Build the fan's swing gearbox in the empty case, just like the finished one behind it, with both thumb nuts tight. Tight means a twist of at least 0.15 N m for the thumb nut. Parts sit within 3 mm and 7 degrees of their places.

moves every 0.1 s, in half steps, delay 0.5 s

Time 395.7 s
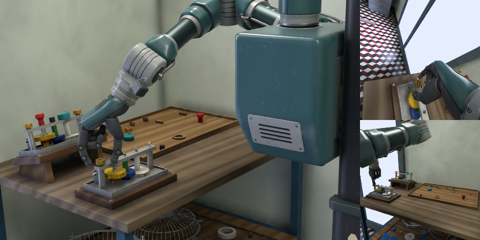C516 R451606554500600501401500486024t515520624i515573625m506543574r490540566l478539560e526530617

Rt500503500i500495500
Rt500503500i500495500
Rt500503500i500494500
Rt500503500i500495500
Rt500503500
Rt500504500i500499499
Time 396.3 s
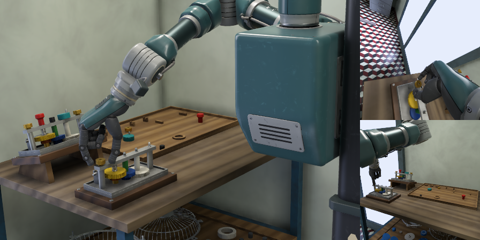C516 R451606554500600500401500486017t515524624i515568626m506543574r490540566l478539560e526530618

Rt500504500i500500499
Rt500504500
Rt500504500
Rt501514496i502484495m500500499r500501499l501501499
Rt503530487i506469486m500500497r500500497l501500497
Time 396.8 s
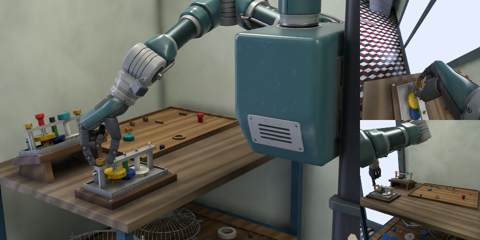C516 R451606554500600500401500486010t515528624i515563626m506543574r490540566l478539560e526530617

Rt505541477i509458476
Rm500500497r500500497l501500497
Ri509459476m500500497r500500497l501500497
R500498497m500500497
Rt505539478m500500497r500500497l500500498
Rm500500497r500501497l500500498
hold
Rm500500497r500501498l500501498
